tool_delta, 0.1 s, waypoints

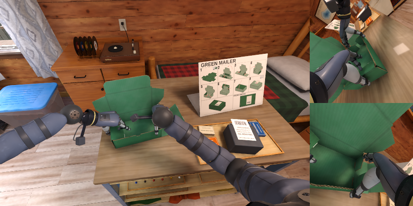R 7 563 421, -1 99 10, -3 -10 99, 96, tips 16 -19 119, 22 113 120, 4 113 122, -12 114 118, -29 111 98. L -176 568 369, 11 98 18, -95 15 -26, 59, tips 15 -2 126, 23 -99 127, 6 -53 125, -10 -41 62, -22 -39 56. Base. Head -12 46. Camera 632, 0 72 70, 100 0 0

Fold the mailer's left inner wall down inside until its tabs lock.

R499497510504498500500t499501501i500485505m500500500r500500500l500500500 L500513510495500500499t500500500i500500500m500502499r500500500l501500501 B500500500 E497500
